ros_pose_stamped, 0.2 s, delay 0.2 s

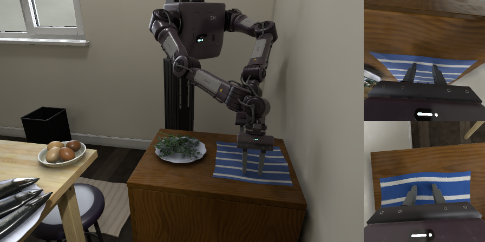R 732 -276 706, 25 -25 -93, -70 -72 0, 39. L 603 -153 709, 37 -37 -85, 71 71 0, 41. Camera 1173 -858 1192, -75 52 -41, 56 83 0
right_pose: {position: {x: 0.7317, y: -0.2760, z: 0.7059}, orientation: {x: 0.911, y: -0.370, z: 0.167, w: 0.070}}
right_gripper: {position: 0.0390}
left_pose: {position: {x: 0.6035, y: -0.1533, z: 0.7091}, orientation: {x: 0.369, y: 0.888, z: -0.105, w: 0.254}}
left_gripper: {position: 0.0410}

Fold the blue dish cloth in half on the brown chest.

right_pose: {position: {x: 0.7298, y: -0.2752, z: 0.7022}, orientation: {x: 0.911, y: -0.371, z: 0.168, w: 0.070}}
right_gripper: {position: 0.0290}
left_pose: {position: {x: 0.6033, y: -0.1527, z: 0.7077}, orientation: {x: 0.369, y: 0.888, z: -0.105, w: 0.253}}
left_gripper: {position: 0.0200}
